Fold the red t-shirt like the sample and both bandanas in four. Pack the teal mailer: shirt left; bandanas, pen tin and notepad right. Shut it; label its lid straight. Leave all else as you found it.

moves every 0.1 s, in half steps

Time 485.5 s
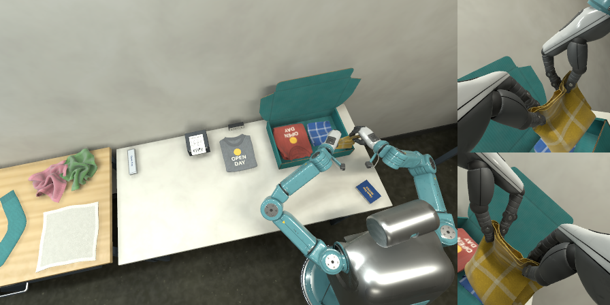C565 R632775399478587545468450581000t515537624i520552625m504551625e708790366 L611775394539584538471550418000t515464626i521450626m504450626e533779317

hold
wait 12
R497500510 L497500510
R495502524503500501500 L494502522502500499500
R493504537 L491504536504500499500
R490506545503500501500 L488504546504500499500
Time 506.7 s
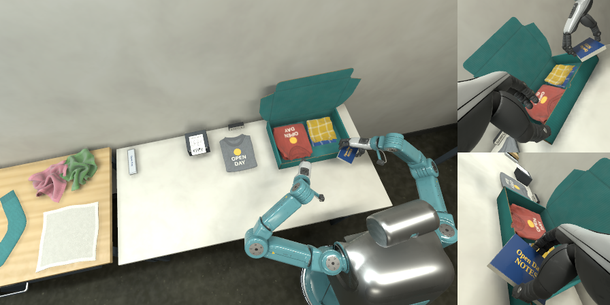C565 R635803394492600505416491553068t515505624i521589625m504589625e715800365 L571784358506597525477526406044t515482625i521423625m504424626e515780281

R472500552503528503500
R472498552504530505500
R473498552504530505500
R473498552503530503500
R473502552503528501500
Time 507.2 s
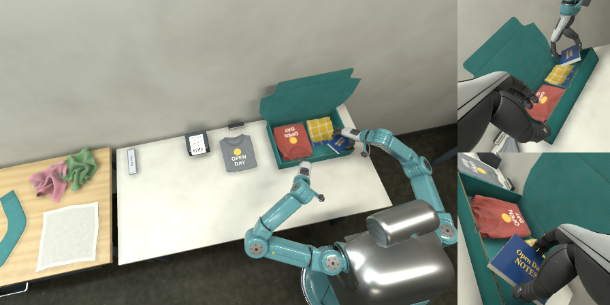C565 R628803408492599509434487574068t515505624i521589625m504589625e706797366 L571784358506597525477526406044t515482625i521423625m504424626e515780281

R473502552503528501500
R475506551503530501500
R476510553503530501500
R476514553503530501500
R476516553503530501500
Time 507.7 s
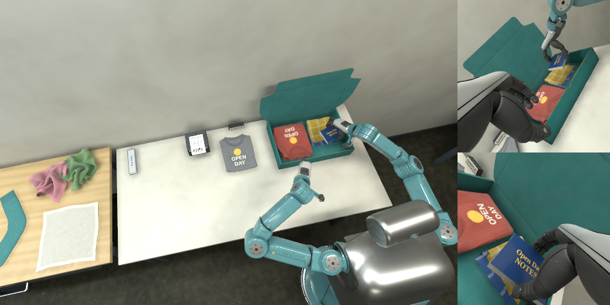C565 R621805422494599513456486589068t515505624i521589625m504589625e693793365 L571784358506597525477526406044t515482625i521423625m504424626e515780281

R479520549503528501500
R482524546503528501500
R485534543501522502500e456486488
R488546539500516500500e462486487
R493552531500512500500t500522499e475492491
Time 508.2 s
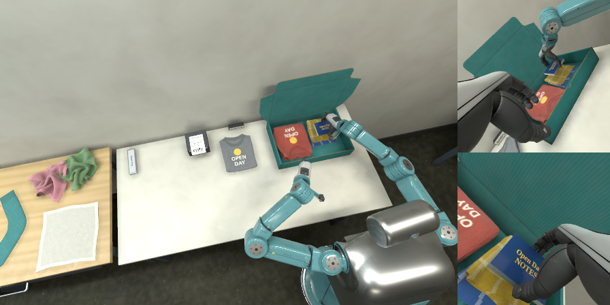C565 R617813434497599514477486596068t515505624i521589625m504589625e680789362 L571784358506597525477526406044t515482625i521423625m504424626e515780281

R495558519500508500500e486504497
R497550510e498506501
R499536503e504504505
R500516500
hold
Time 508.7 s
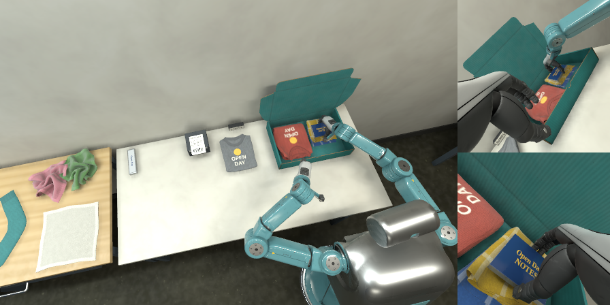C565 R616824437497599514480486597068t514505624i521588625m504589625e679790361 L571784358506597525477526406044t515482625i521423625m504424626e515780281

hold
hold
R500502500497500499500
R500506500496500500500
R500506500496500500500e490490497
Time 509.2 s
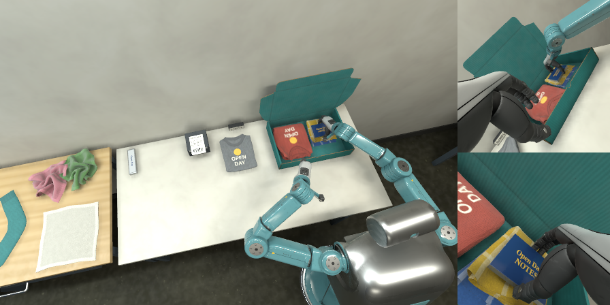C565 R616825437497599512480488597068t514505624i521588625m504589625e678790361 L571784358506597525477526406044t515482625i521423625m504424626e515780281

R500506500496500500500e490488497
R498504501496500500500e487490494
R498506501495500498500e486494493
R500502500497500499500e492496497
hold
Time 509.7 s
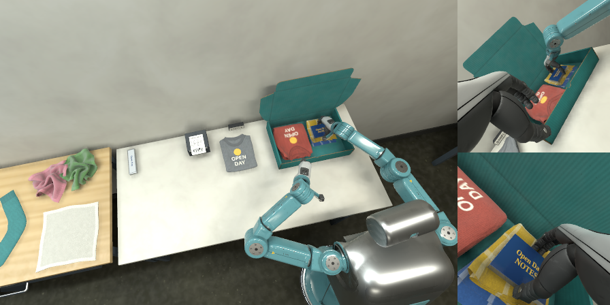C565 R616826437498600509480491598068t514505624i521588625m504589625e676788360 L571784358506597525477526406044t515482625i521423625m504424626e514780281

hold
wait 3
Rt501511500i500492500m500496500
Rt499500500i500499500m500499500
Rt500499500i500501500m500501500
Rt500499500i500502500m500502500
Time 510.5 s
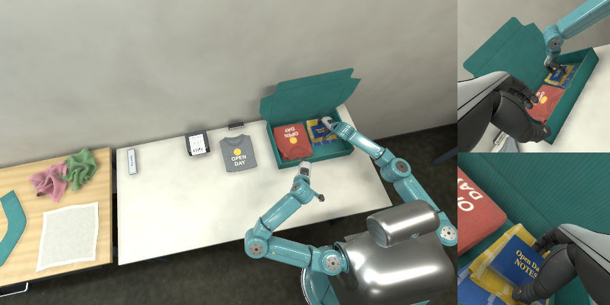C565 R616826437498600509480491598072t514503624i521589625m504590625e676788360 L571784358506597525477526406044t515482625i521423625m504424626e515780281

Rt500499500i500503500m500503500
Rt500498500i500503500m500503500
Rt500493500i500507500m500506500
Rt501494500
Ri500504500
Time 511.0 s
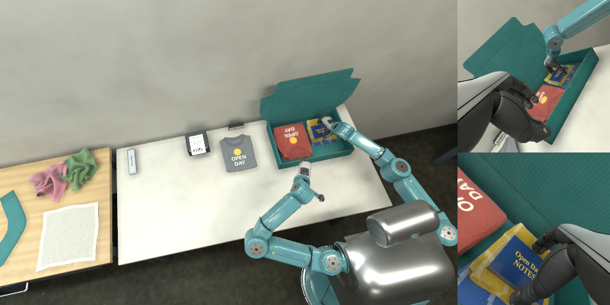C565 R616826437498600509480491598086t515496624i521597625m504597625e676788360 L571784358506597525477526406044t515482625i521423625m504424626e514780281

hold
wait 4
R501496502
R501494502
R500494500
hold
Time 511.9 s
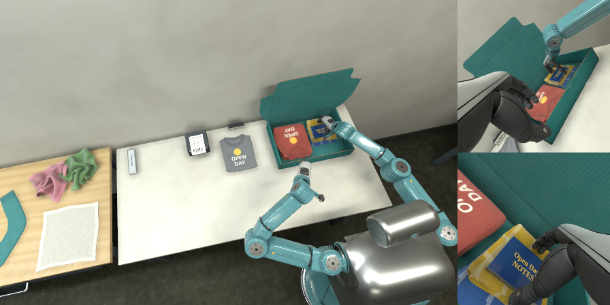C565 R616825437498600509480491598086t515496624i521597625m504597625e675787360 L571784358506597525477526406044t515482625i521423625m504424626e515780281

hold
hold
R499488498
R500474496503500501500
R501458493507496501500
R505448491507492501500
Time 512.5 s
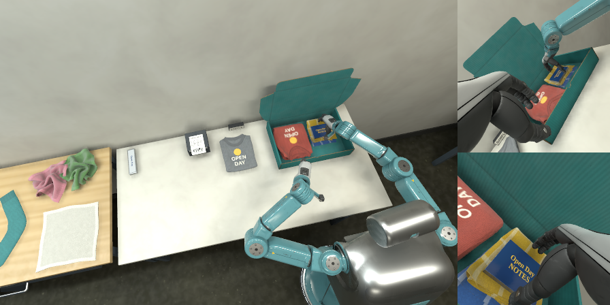C565 R616820436498599511479489597086t515496624i521597625m504597625e678785361 L571784358506597525477526406044t515482625i521423625m504424626e514780281

R512438487505486502500e546468512
R516436481505482502500
R521440478504480500500
R526450479504478500500
R531464481503478501500
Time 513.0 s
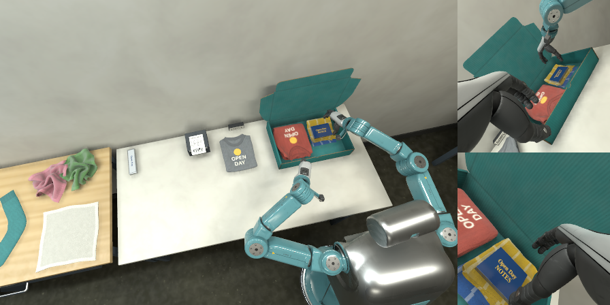C565 R620804432494599516464483592086t515496624i521597625m504597625e692779364 L571784358506597525477526406044t515482625i521423625m504424626e514780281

R534476484500478500500
R542484485497478499500
R549486487497478499500
R558488488498478501500
R562488488497478499500
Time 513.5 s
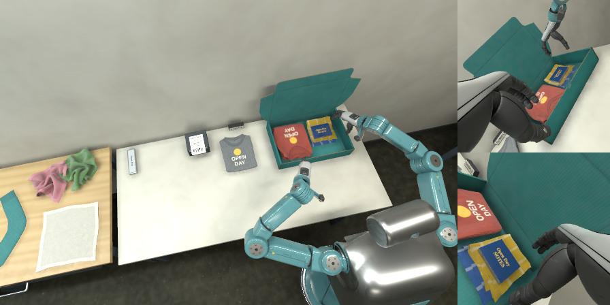C565 R632799428491599514446483582086t515496624i521597625m504597625e708780365 L571784358506597525477526406044t515482625i521423625m504424626e514780281

R567490490497478499500e565502495
R570490491497478499500
R574492492497478499500
R574494492497478499500
R572496497497478499500
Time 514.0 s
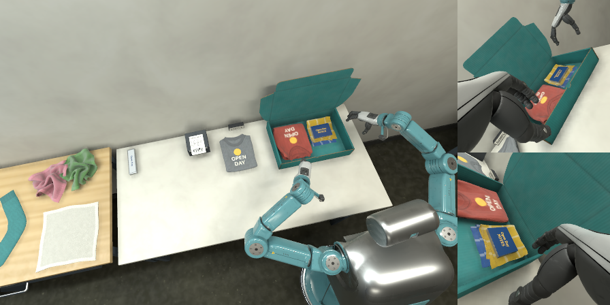C565 R651797425490599511430485570086t515496624i521597625m504597625e725782363 L571784358506597525477526406044t515482625i521423625m504424626e514780281

R571496499499478498500
R567498501499478498500
R564500504500478496500
R562500505503476490500
R560500504504476488500e514492492
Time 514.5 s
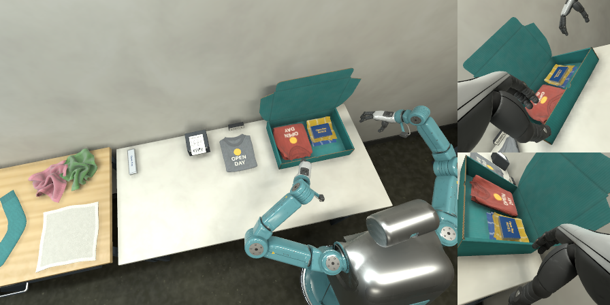C565 R669796425491599510416487553086t515496624i521597625m504597625e733784360 L571784358506597525477526406044t515482625i521423625m504424626e514780281

R562500503504476488500e512492493
R562502505506476487500e512492493 L500500500
R561504506506476489500
R561502506506476489500
R561502506504476488500
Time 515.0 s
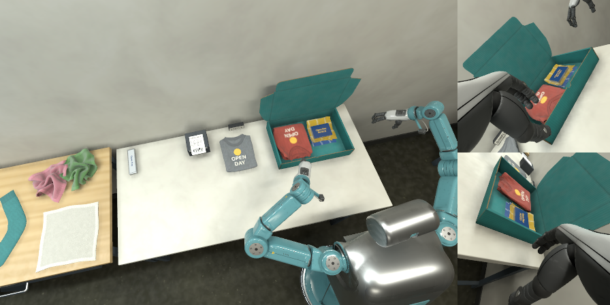C565 R686797427499599514406494533086t515496624i521597625m504597625e737783359 L571784358506597525477526406044t515482625i521423625m504424626e515780281

R556504505504478488500
R543504504505482491500
R531502503504488494500
R518502501500494496500
hold
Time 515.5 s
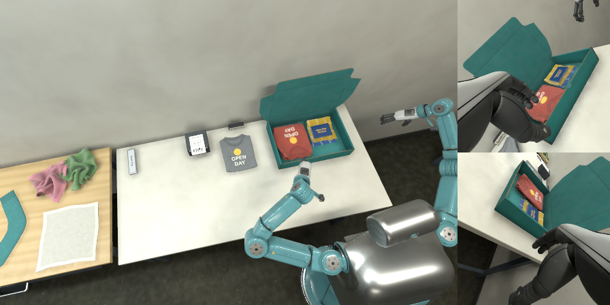C565 R696798428504598517402500519086t515496624i521597625m504597625e737781358 L571784358506597525477526406044t515482625i521423625m504424626e515780281

hold
hold
B500501500
B500505500
B500512500
